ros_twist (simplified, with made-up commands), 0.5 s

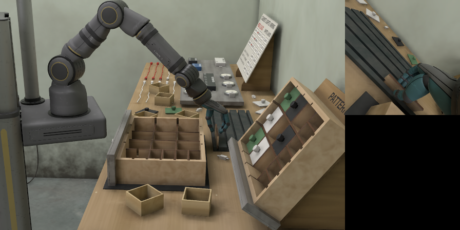R 527 -246 44, 0 0 -100, 94 -34 0, 16, tips 13 25 104, 18 53 105, 4 53 105. Base. Camera -85 -1601 593, 30 90 -32, 95 -31 1

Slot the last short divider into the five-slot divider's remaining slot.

twist: {linear: {x: 0.000, y: 0.000, z: 0.000}, angular: {x: 0.00, y: 0.00, z: 0.00}}
gripper: {position: 0.003}
thumb: {thumb_x: 0.000, thumb_y: 0.014, thumb_z: 0.000}
index: {index_x: 0.000, index_y: -0.014, index_z: 0.000}
middle: {middle_x: 0.000, middle_y: -0.018, middle_z: 0.000}
cmd_vel: {linear: {x: 0.000, y: 0.000}, angular: {z: 0.000}}
